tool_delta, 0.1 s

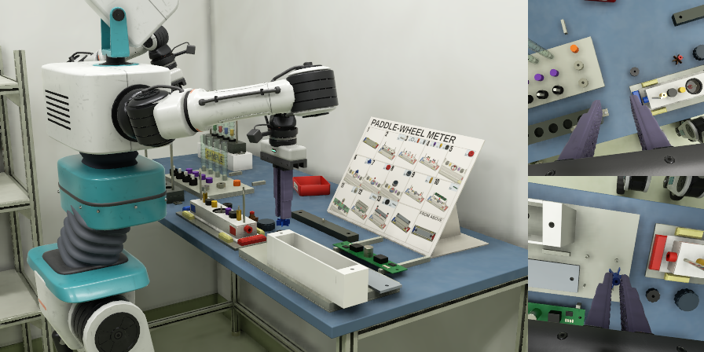R 42 451 1456, 0 100 0, -52 0 86, 12. L -221 300 1831, 30 94 13, 40 0 -92, 44. Base. Camera 550, 0 24 97, 100 1 0

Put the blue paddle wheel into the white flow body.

R496550493500500500496 L500500500
